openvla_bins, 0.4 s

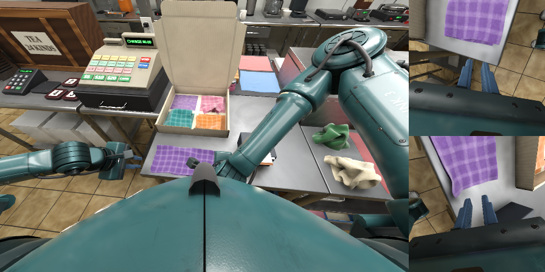R 51 110 485, 2 10 99, 8 -99 10, 20. L -252 99 511, 25 24 94, -9 97 -22, 18. Base. Head 0 52. Camera 500, 0 -62 -79

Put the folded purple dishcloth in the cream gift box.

115 121 125 117 122 131 69 122 125 129 91 136 100 50 128 128 128 128 128
